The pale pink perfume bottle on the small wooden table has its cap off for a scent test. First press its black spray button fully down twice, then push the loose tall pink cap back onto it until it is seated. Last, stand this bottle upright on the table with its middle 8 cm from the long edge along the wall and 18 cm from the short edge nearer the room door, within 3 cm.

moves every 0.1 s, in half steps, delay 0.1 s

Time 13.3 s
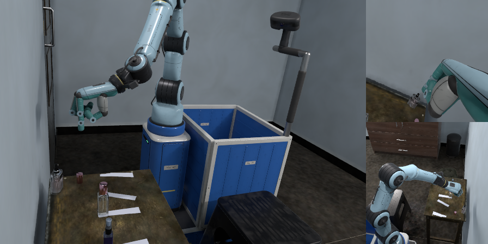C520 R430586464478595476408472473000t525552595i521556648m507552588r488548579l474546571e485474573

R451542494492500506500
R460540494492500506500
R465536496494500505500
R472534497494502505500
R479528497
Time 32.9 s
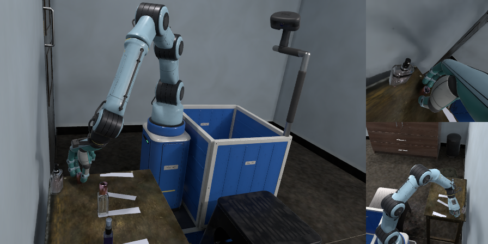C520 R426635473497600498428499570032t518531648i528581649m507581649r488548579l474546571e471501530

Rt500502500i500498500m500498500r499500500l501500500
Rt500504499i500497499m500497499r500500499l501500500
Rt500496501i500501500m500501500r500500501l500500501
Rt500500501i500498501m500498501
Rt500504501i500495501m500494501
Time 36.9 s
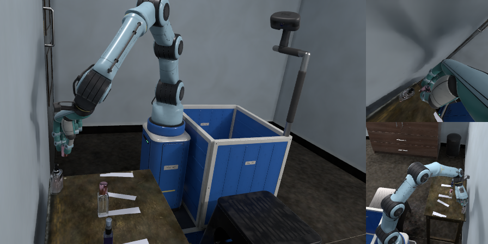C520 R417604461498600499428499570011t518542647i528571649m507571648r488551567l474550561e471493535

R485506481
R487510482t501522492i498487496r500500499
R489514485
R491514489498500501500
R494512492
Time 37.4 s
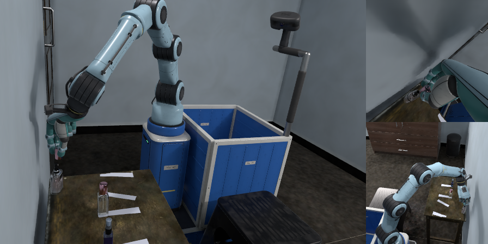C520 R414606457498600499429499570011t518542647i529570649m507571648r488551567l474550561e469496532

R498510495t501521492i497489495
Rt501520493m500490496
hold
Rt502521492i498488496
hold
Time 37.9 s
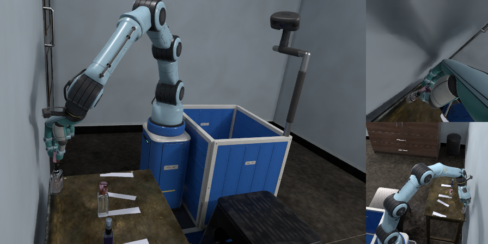C520 R413607456497600498429499570011t517541647i528570648m507571648r488551567l474550561e468497531

hold
R500500500502500499500
R497500499506500499500
R497502497508500498500
R497506497509500500500
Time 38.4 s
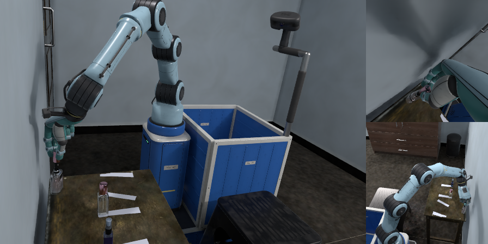C520 R413607456498600499429499570011t517542647i528570649m507571649r488551567l474550561e468498530

R497508499
R500512500
R500510500
R500512500
R500514500
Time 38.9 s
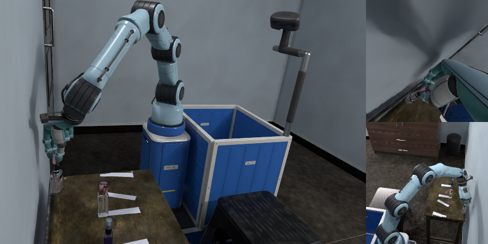C520 R413609456497600503429496570011t517542647i528570649m507571649r488551567l474550561e467500528

R498516501
R498514501
R500512500
R500512500
R500512500
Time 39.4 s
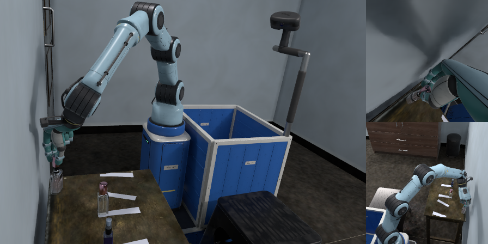C520 R412612456497600503429496570011t517542647i528570649m507571649r488551567l474550561e467501527

R500512500
R500510500t503521492m500489495
R500508500
R500508500
R500508500
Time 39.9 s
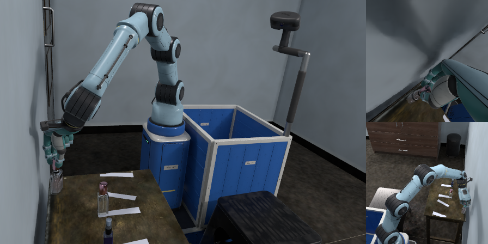C520 R413614456497600503429496570011t518542647i528570649m508571649r488551567l474550561e467502526

R500508500
R500506500
R501506502
R501508502
R500500500
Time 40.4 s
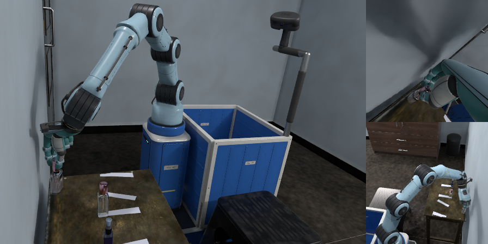C520 R413616456497600503429496570011t518542647i528570649m508571648r488551567l474550561e466502526

hold
hold
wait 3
R501500502
R503500501
R503500503499500503500
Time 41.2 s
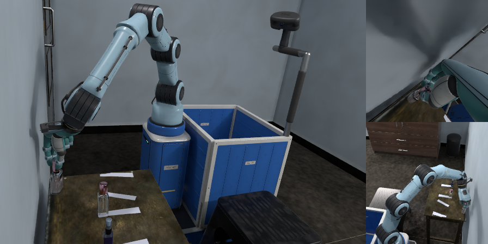C520 R413616456497600503429496570011t518542647i528570649m508571648r488551567l474550561e466502526

hold
hold
hold
R500502500t504522492i497487495
hold
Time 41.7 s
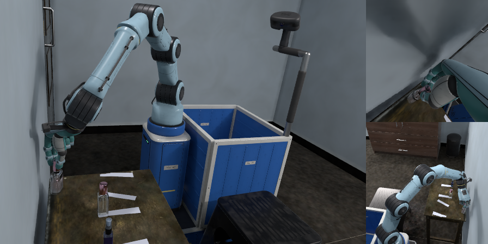C520 R413616456496600503429495570011t518542647i528570649m508571648r488551567l474550561e467502526

R500504500
R500504500
R500504500
R500504500
R500504500
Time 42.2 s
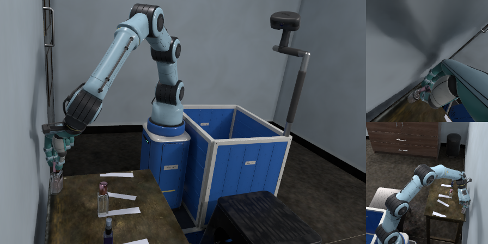C520 R413616456496600503429495570011t519541647i528571649m508571648r488551567l474550561e467503526

R500504500
R500504500
R500504500
R500506500
hold
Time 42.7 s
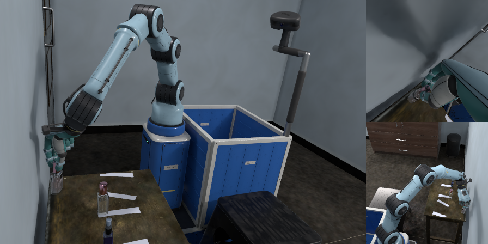C520 R413617456496600503429495570011t519541647i528571649m508571648r488551567l474550561e467503525

R500504500
R500504500t502522492i498487495
R500504500
R501506502
R501508502
hold
R500510500
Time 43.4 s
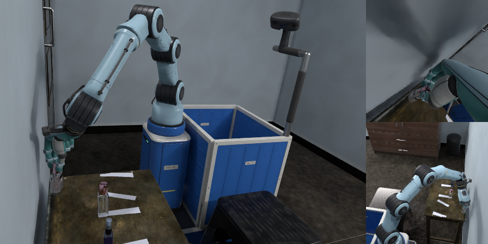C520 R413618456496600502429495570011t519541647i528570649m508571648r488551567l474550561e467503525

hold
R502512499
R502514499
hold
R501514502
R501514502
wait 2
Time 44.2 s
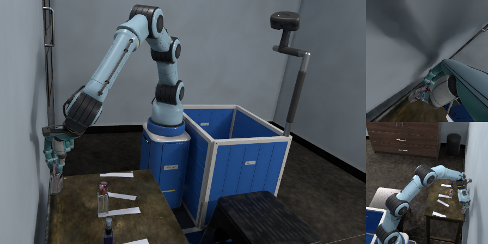C520 R413618456496600502429495570011t519541647i528570648m508571648r488551567l474550561e467504525

R501510502
R501508502
R501504502
R501500502
R501498502
R501496502
R500494500
R500492500
R500490500
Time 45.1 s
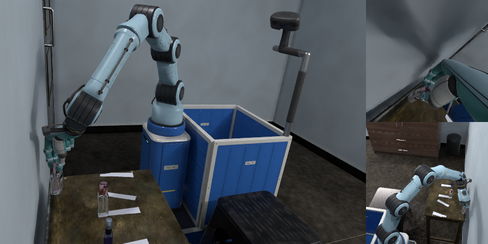C520 R413618456496600503429496570011t519541647i528570648m508571648r488551567l474550561e467503525

R500488500
R500488500
R500490500
hold
hold
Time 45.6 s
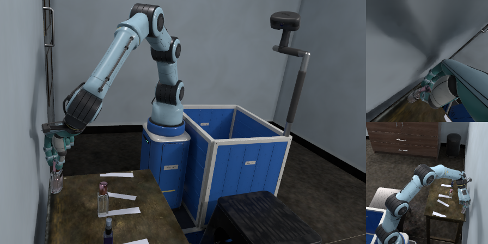C520 R413616456496600503429496570011t519541647i528570648m508571648r488551567l474550561e467502526

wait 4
R502498499
R504496498
R506496495
R510494493
R513494490
R517494488
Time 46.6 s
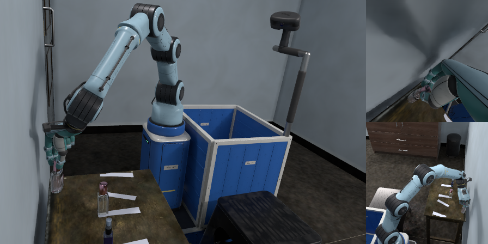C520 R414615455496600503429496570011t519541647i528570648m508571648r488551567l474550561e467502526

R519494485
R524494480
R529496476
R534496473t501522492m499490496
R536496473
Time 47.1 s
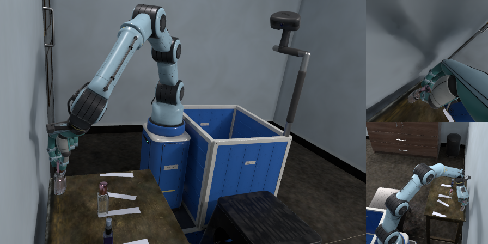C520 R418614452496600503429495570011t519541647i528570648m508571648r488551567l474550561e469503524

R538496472
R539498471
R539500471
R538502472
R534502473
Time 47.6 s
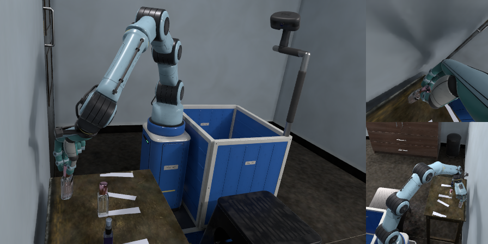C520 R426614446496600503429495570011t518542647i528570648m507571649r488551567l474550561e473505521

R531502477
R525504482
R521504484
R516504486
R511504491
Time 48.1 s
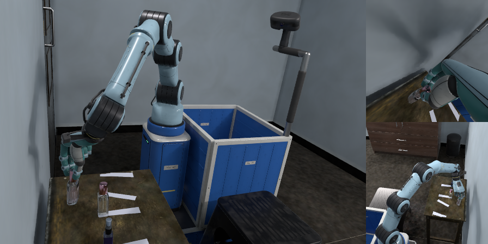C520 R432615441496600503429495570011t518542647i528570648m507571649r488551567l474550561e476507518

R506504495
R504504498
R502502499
R502502499
R500502500
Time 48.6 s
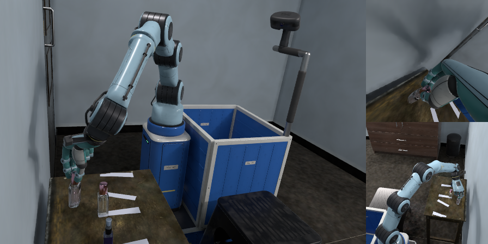C520 R433616440496600503429495570011t518542647i528570648m507571649r488551567l474550561e476508517

R500504500
R500504500
R500506500
hold
R500506500
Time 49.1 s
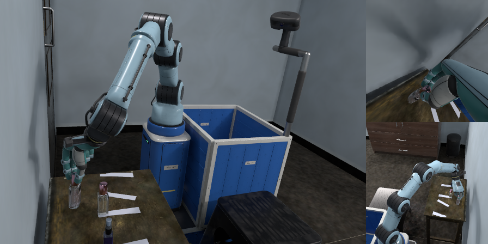C520 R433617440496600503429495570011t518542647i528570648m507571649r488551567l474550561e476509516

R500504500
R500506500
R501506502
R501508502
R501510502
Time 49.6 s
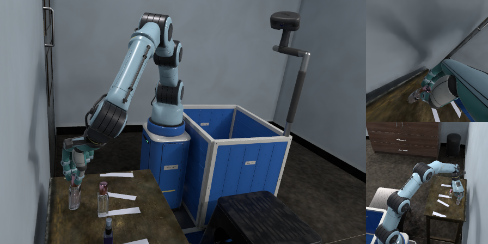C520 R433617440496600502429496570011t518542647i528570648m507571649r488551567l474550561e476509516

R501512502
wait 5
R501508502
R499504503
R499500503
R501498502t502516495i498490497m500492497
